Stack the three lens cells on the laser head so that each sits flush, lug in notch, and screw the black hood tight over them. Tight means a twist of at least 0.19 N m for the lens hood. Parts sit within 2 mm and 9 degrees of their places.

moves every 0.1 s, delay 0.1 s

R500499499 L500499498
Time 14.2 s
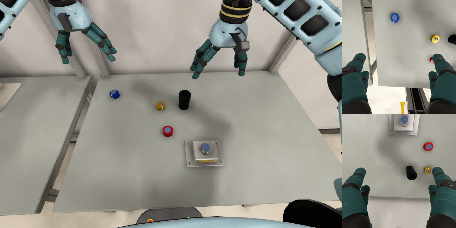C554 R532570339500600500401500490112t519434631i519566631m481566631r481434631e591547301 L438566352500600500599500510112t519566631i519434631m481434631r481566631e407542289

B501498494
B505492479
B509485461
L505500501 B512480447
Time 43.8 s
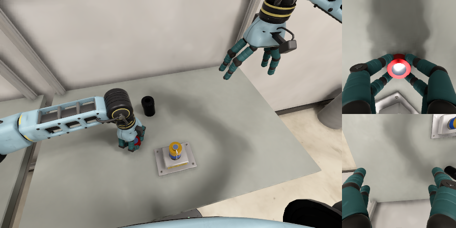C553 R554568341500600500401500484112t519434631i519566631m481566631r481434631e607537290 L465632315500600500534500594018t519518630i519483630m481482630r481517630e398570279

L517457492500488500500
L529447487500477500500
L540444483499466500500
L549446480499458500500i500518492r500482492
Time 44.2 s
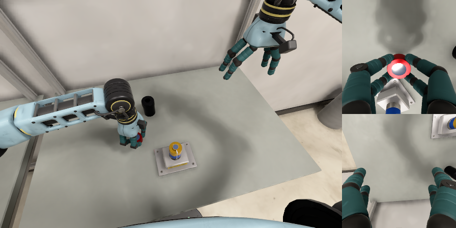C553 R554568341500600500401500484112t519434631i519566631m481566631r481434631e607537290 L470620313500600501522499597017t519518630i519484629m481482630r481516630e400567282

L555450478499454500500e545477532
L558459476499454500500e549466531
L558468475499456500500e551464527
L551481477500462500500
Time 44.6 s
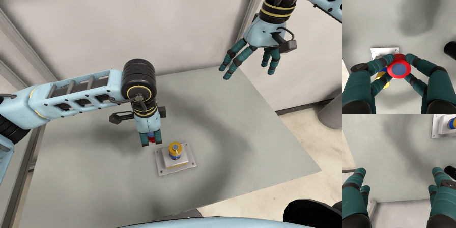C553 R554568341500600500401500484112t519434631i519566631m481566631r481434631e607536290 L487603307500600501473499596016t519518630i519485629m481482630r481515629e413561292

L541492481500469499500
L526501488500479499500
L513504494500488499500
hold
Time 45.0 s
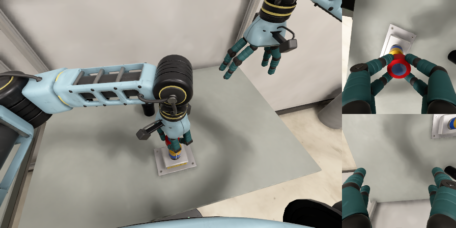C554 R553572341500600500401500485112t519434631i519566631m481566631r481434631e604540290 L500603301499600501439499580018t519518630i519484629m481482630r481517630e424558299

hold
L500500498
L500500498500500499500t499488496i501520492m501521491r501479491
hold
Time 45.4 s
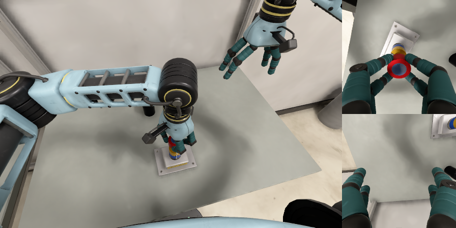C554 R553572341500600500401500485112t519434631i519566631m481566631r481434631e605540290 L501604301500600500436499577019t519517630i519483630m481482630r481518630e426559299

hold
L499505499
L499511499
L499515499
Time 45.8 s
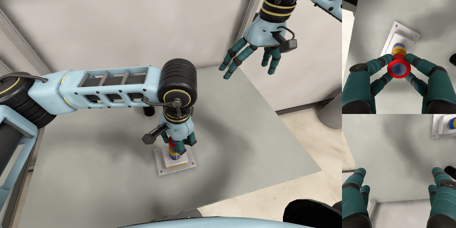C554 R553572341500600500401500485112t519434631i519566631m481566631r481434631e605540290 L502604301500600500436500577019t519517630i519482630m481482630r481518630e426559299

L499516499500499500500i501520491m501521491r501479491
L499514498i501520491m501521491r501479491
L499511498i501521491m501521491r501479491
L499509499500500500500i501520491m501521491r501479491
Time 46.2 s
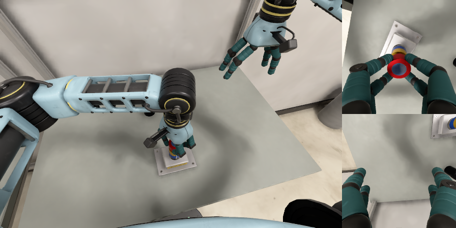C554 R553572341500600500401500485112t519434631i519566631m481566631r481434631e605540290 L502609301500600500435500576019t519517630i519482630m481483630r481518630e425562298

L499507499i501520491m501521491r501479491
Li501520491m501521491r501479491
Li502520491m502521491r502479491
Li502520491m502521491r502479491
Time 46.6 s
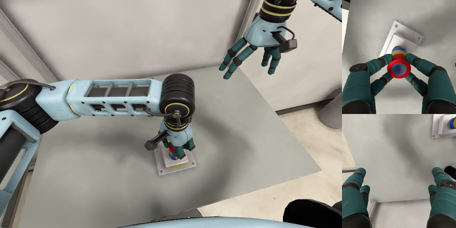C554 R553572341500600500401500485112t519434631i519566631m481566631r481434631e605540290 L502612301500600500435500576019t519517630i519482630m481483630r481518630e425563298

Li502520491m502521491r502479491
Li502521491m502521491r502479491
Li502521491m502521491r502479491
Lt499494498i501511496m501511496r501489496
Lt500499500i500499500m500499500r500499500
Lt500502500i500498500m500498500r500502500
Lt500504500i500496500m500496500r500504500
Lt499509500i500492500m500492500r500509500
Lt499510500i500491500m500490500r500510500
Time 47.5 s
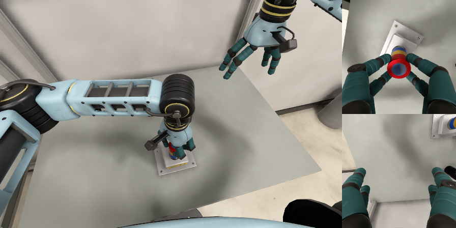C554 R553572341500600500401500485112t519434631i519566631m481566631r481434631e605540290 L502612301500600500435500576026t520521630i519479630m481479630r481521630e425563298

Lt499508501i500493501m500492501r500507501
Lt500503501m500496501
Li500499501m500499501
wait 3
L499496499t500511500i500489500m500489500r500510500
L499490499
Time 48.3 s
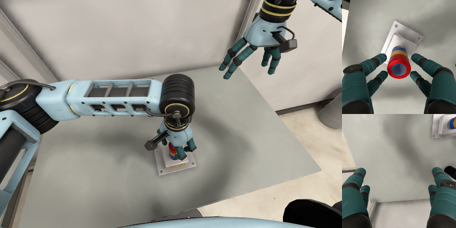C554 R553572341500600500401500485112t519434631i519566631m481566631r481434631e605540290 L502612301500600500435500576042t519529631i519471631m481471631r481530631e425563298

L497477503r500509500
L494465509
L484463528500499500500
L474469548500498500500
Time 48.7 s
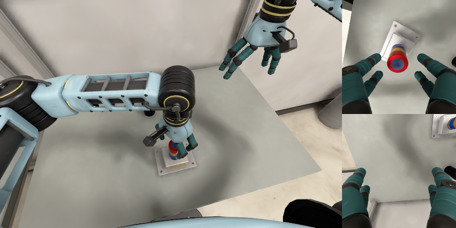C554 R553572341500600500401500485112t519434631i519566631m481566631r481434631e605540290 L501606302500600500435500576063t519540631i519461631m481460631r481539631e425560298

L465481564500497500500
L461493570500495500500
L460504572500494500500
L461513571501493500500
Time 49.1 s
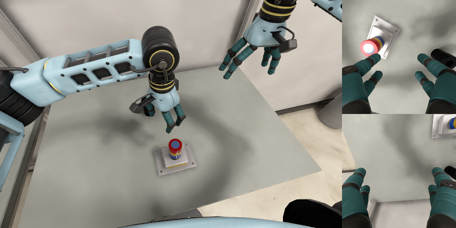C554 R553572341500600500401500485112t519434631i519566631m481566631r481434631e605540290 L491598320501600499433501574063t519540631i519460631m481460631r481540631e419556297

L462521568501493501500
L465526563502494501500
L471527551502495501500
L478526538502496500500
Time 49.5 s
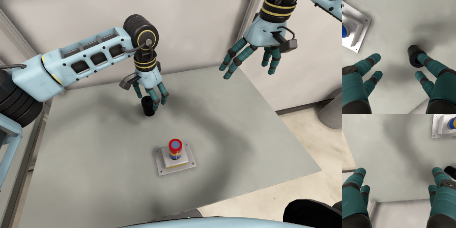C554 R553572341500600500401500485112t519434631i519566631m481566631r481434631e605540290 L479604343501600498428502569064t519540631i519460631m481460631r481540631e419557297

L486520522502497500500
L492514511
hold
hold
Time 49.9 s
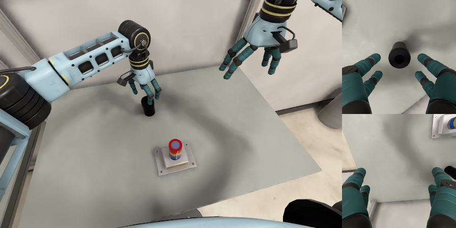C554 R553572341500600500401500485112t519434631i519566631m481566631r481434631e605540290 L474611354501600499425501566064t519540631i519460631m481460631r481540631e422559297

hold
hold
L500506498t500497500i500504500m500504500r500496500
L500514498t500489499i500517498m500516498r500484498
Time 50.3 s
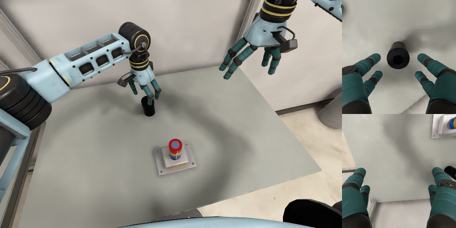C554 R553572341500600500401500485112t519434631i519566631m481566631r481434631e605540290 L474612354500600500425501566064t519540631i519460631m481460631r481540631e422559298

L500524498501499501500t500495499i500507499m500507499r500493499
L500530498t500501500i500498500m500499500r500502500
L500526498501500500500
L500518498
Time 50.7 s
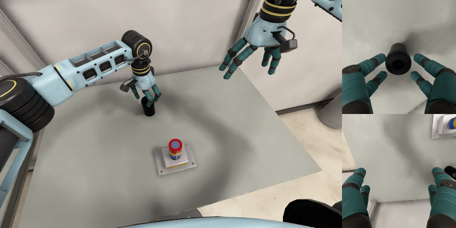C554 R553572341500600500401500485112t519434631i519566631m481566631r481434631e605540290 L474618354500600500425500566049t519534630i519468630m481468631r481532631e422562297

hold
L499503498i500499500r500501500
hold
Lt500494500i500506500m500506500r500494500
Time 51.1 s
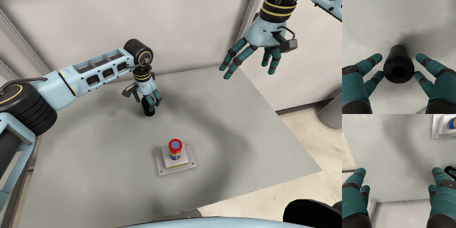C554 R553572341500600500401500485112t519434631i519566631m481566631r481434631e605540290 L474623354500600501425500566058t519537631i519463631m481464631r481537631e422564297

Lt500488500i500512500m500512500r500488500
L500499499t500488500i500512500m500512500r500488500
Lt500498499i500504499m500504499r500496499
Lt500491498i500515496m500515496r500485496
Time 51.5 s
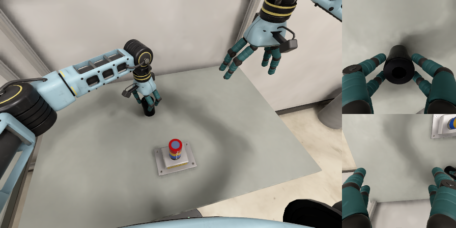C554 R553572341500600500401500485112t519434631i519566631m481566631r481434631e605540290 L474623354500600501425500566040t519527631i519472631m481472631r481529631e422564297

Lt499482494i500527490m500528489r500472490
Lt499476492i500534486m500535485r500465485
Li500532486
Lt499479492
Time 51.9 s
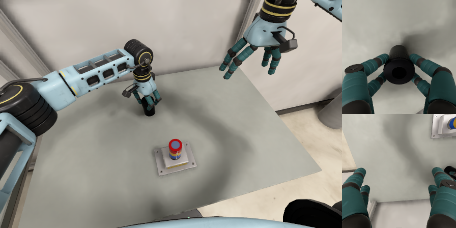C554 R553572341500600500401500485112t519434631i519566631m481566631r481434631e605540290 L474623354500600501425500566033t519525630i519476630m481474630r481525631e422564297

hold
Lm500534485
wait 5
L498499499
hold
hold
hold
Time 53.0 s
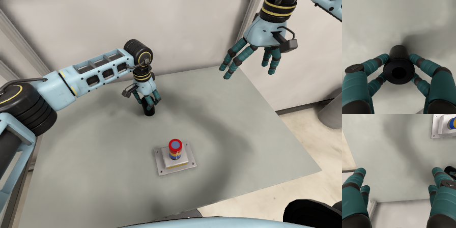C554 R553572341500600500401500485112t519434631i519566631m481566631r481434631e605540290 L474623354500600501425500566032t519524630i519476630m481475631r481525630e422564297

L500493498
L501486496
L505471488500499500500
L510458477
L518449463500498500500
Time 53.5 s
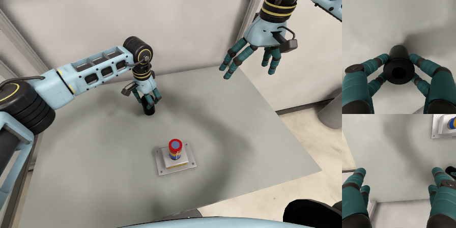C554 R553572341500600500401500485112t519434631i519566631m481566631r481434631e605540290 L475618352500600501425500566032t519524630i519476630m481475631r481525630e420561297

L524447451500497500500
L528450443499496500500
L530453439499496500500
Re499499501 L532459436499496500500e506477502
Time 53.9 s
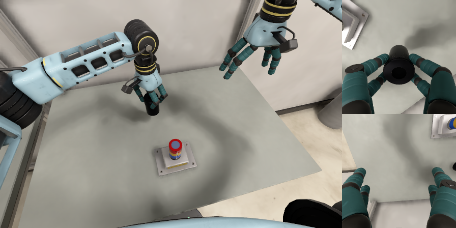C554 R553572341500600500401500485112t519434631i519566631m481566631r481434631e605540290 L482603339500600502423499563032t519524630i519476630m481475631r481525630e418557297

L534464434499496500500e510475503
L534472433499496500500e516476504
L533479434498496500500e517474503
L528488443e517477502
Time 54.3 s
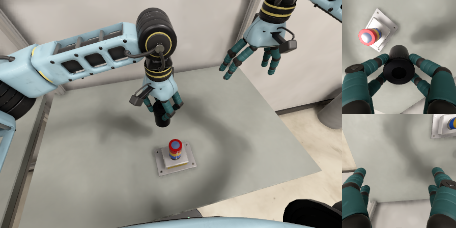C553 R554568341500600500401500484112t519434631i519566631m481566631r481434631e607536290 L494587318500600502419499559032t519524630i519476630m481475631r481525630e422546296

L522496454498498500500e516485502
L513501471
L507504484499499499500
hold
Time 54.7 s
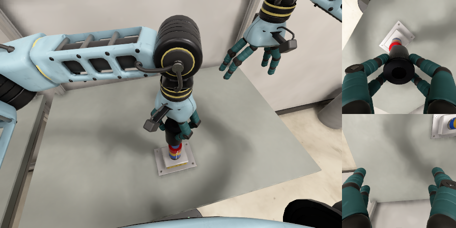C553 R554568341500600500401500484112t519434631i519566631m481566631r481434631e606536291 L503584302499600501418499557032t519524630i519476630m481475631r481525630e427540297

hold
L499500498
hold
hold
hold
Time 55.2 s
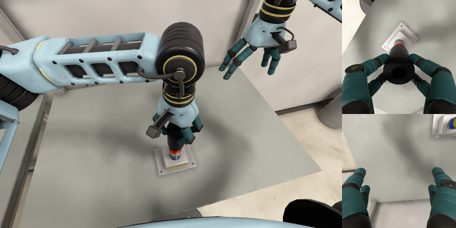C553 R554568341500600500401500484112t519434631i519566631m481566631r481434631e607536290 L504586300500600500417500556032t519524630i519476630m481475631r481525630e428540297

L499503499
L498508498
L498511498
L498511498
L499510499
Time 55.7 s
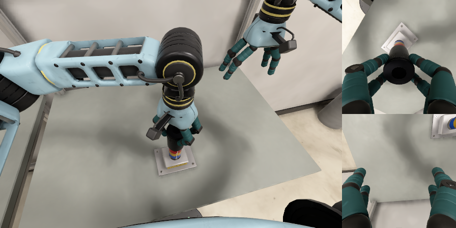C553 R554568341500600500401500484112t519434631i519566631m481566631r481434631e607536290 L503588300500600500417500556032t519524630i519476630m481475631r481525630e427541297

L499510499
L499513499
L499518499t499480493
L499525499
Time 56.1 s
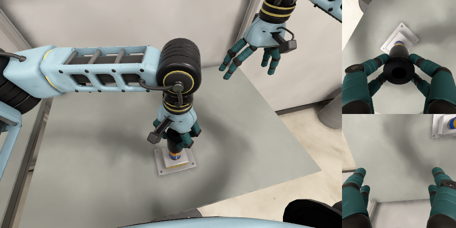C553 R554568341500600500401500484112t519434631i519566631m481566631r481434631e607536290 L503592300500600500417500556032t519524630i519476630m481475631r481525630e427543297

L499529499
L499529499
L499526498501500500500
L498521498
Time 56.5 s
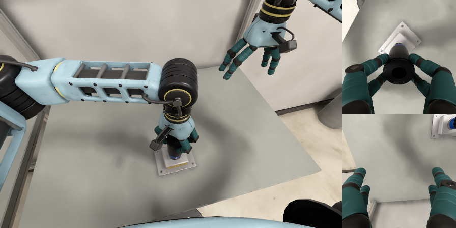C553 R554568341500600500401500484112t519434631i519566631m481566631r481434631e607536290 L503601300500600500417500556032t519524630i519476630m481475631r481525630e427547298

L499515498
L499511499
L499507499
L499504499
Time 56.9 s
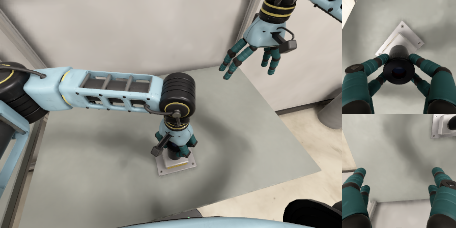C553 R554568341500600500401500484112t519434631i519566631m481566631r481434631e607536290 L503607300500600501417499556032t519524630i519476630m481475631r481525630e427550298

hold
hold
L499501499500514500500
L499501499500529500500
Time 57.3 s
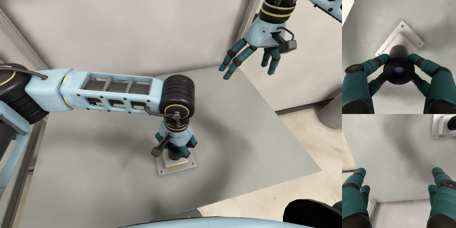C553 R554568341500600500401500484112t519434631i519566631m481566631r481434631e607536290 L503608300500600501417500556032t519524630i519476630m481475631r481525630e427551298

L499501499500549500500
L499501499500563500500
L499501499500572500500
L500501499500575500500
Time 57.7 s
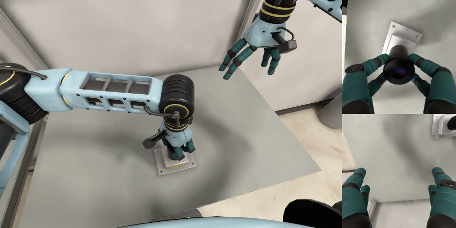C553 R554568341500600500401500484112t519434631i519566631m481566631r481434631e607536291 L503608300500600501450500587032t519524630i519476630m481475631r481525630e427550298

L500501499500576500500
L500501499500576500500
L500501499500577500500
L500501499500577500500
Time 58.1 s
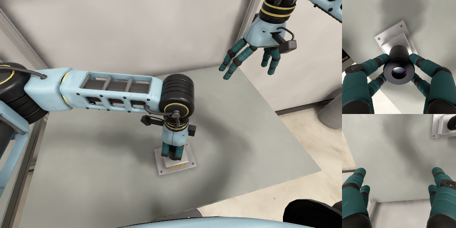C553 R554568341500600500401500484112t519434631i519566631m481566631r481434631e607536291 L503608300501600500534500594032t519524630i519476630m481475631r481525630e427550298

L500501498500577500500
L499501498500576500500
L499501498500576500500
L499501498500576500500
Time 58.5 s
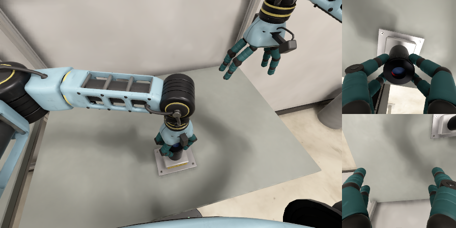C553 R554568341500600500401500484112t519434631i519566631m481566631r481434631e607536290 L503608300500600499597500523032t519524630i519476630m481475631r481525630e427550298

L499501498500576500500
L499501498500576500500
L499501498500576500500
L499501498500577500500
